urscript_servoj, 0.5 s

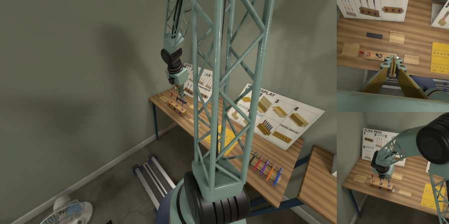R joints 27 19 125 -35 32 92, 533 -376 200, -1 -34 -94, -100 0 1, 0. Torso joints 7. Camera 45 157 684, 58 -47 -67, -63 -78 0
servoj([0.4787, 0.3374, 2.1810, -0.6169, 0.5506, 1.6075])
rq_move(255)
set_torso([0.007])

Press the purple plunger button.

servoj([0.6457, 0.3885, 2.0367, -0.0486, 0.6944, 0.9582])
